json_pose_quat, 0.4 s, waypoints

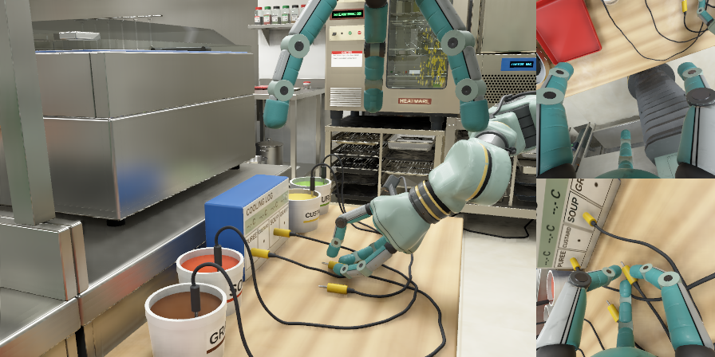R 560 -268 21, 75 -14 -65, -64 12 -76, 15, tips 0 -15 147, 13 8 147, -14 8 147. L 519 44 288, 0 0 -100, 0 -100 0, 142, tips 0 82 147, 71 -41 147, -71 -41 147. Camera 514 453 328, 21 -95 -24, -98 -22 -1
{"right": {"position": [0.560, -0.268, 0.021], "rotation": [0.269, -0.580, 0.698, -0.322], "gripper": 0.015, "thumb": [0.000, -0.015, 0.147], "index": [0.013, 0.008, 0.147], "middle": [-0.014, 0.008, 0.147]}, "left": {"position": [0.519, 0.044, 0.288], "rotation": [0.001, -1.000, 0.000, 0.001], "gripper": 0.142, "thumb": [0.000, 0.082, 0.147], "index": [0.071, -0.041, 0.147], "middle": [-0.071, -0.041, 0.147]}}

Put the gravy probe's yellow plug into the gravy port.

{"right": {"position": [0.559, -0.268, 0.018], "rotation": [0.260, -0.558, 0.713, -0.335], "gripper": 0.019, "thumb": [0.000, -0.017, 0.147], "index": [0.015, 0.009, 0.147], "middle": [-0.015, 0.010, 0.146]}, "left": {"rotation": [0.001, -1.000, -0.001, 0.002]}}
